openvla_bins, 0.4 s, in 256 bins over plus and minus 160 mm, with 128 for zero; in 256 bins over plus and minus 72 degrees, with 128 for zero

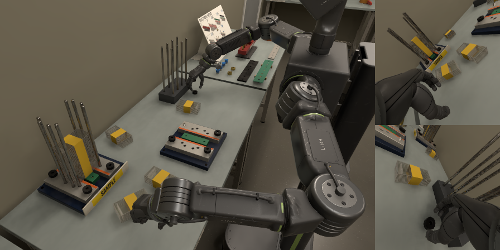R 43 -196 1325, -1 80 60, -93 22 -30, 39, tips 13 13 104, 20 65 105, 5 65 105, -9 33 56, -18 33 50. L -92 243 650, 0 79 61, 81 36 -47, 43, tips 13 -11 104, 20 -67 105, 5 -67 105, -8 -34 55, -18 -32 50. Base. Camera 691, 1 -79 -61

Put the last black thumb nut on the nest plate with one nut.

126 139 138 128 127 127 125 128 128 128 128 128 128 128 128 128 128 128 128 128 128 128 128 128 128 128 128 128 135 128 128 128 128 128 128 128 128 128 128 128 128 128 128 128 128 128 128
